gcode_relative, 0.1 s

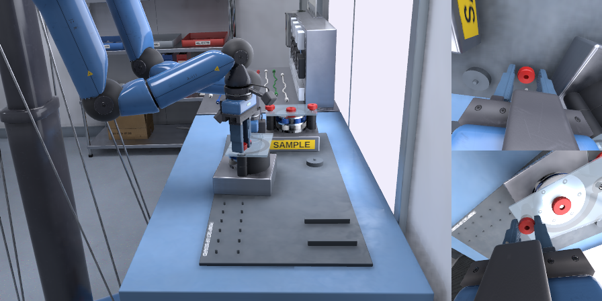R 456 -109 140, 0 0 -100, 41 91 0, 28. L 474 90 24, 0 0 -100, -2 -100 0, 42. Base. Camera 509 -1213 560, -8 93 -37, 100 6 -5

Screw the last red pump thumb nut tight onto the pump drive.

T1 G91 G1 X0.0 Y0.0 Z0.0 A0.0 B0.0 C-12.6 S19.1
T2 G91 G1 X0.0 Y0.0 Z0.0 A0.0 B0.0 C0.0 S19.3
